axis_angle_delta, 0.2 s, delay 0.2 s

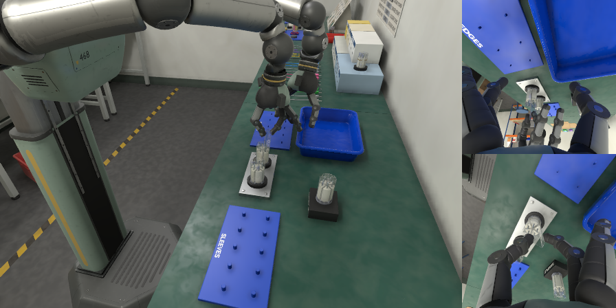R 577 76 124, -6 0 -100, 82 57 -5, 13, tips 0 -17 145, 23 93 137, 0 14 146, -23 90 138. L 643 203 106, -15 -34 -93, 92 -39 0, 105, tips 0 62 145, 23 -102 129, 0 -61 147, -23 -102 129. Base. Camera 664 -664 568, -21 79 -58, 97 24 -3

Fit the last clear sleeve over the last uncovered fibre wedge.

right position: -0.2 -0.4 -0.1; rotation: 0.96 -0.23 0.14 4.2; gripper: 0.0; thumb: 0.0 0.4 -0.1; index: 0.0 0.4 -0.2; middle: 0.0 -0.5 -0.1; ring: 0.0 0.0 0.0
left position: 0.0 0.0 0.0; rotation: 1.00 0.08 0.04 0.1; gripper: 10.6; thumb: 0.0 0.0 0.0; index: 0.0 0.0 0.0; middle: 0.0 -0.1 0.0; ring: 0.0 0.0 0.0
base: 0.0 0.0 0.0
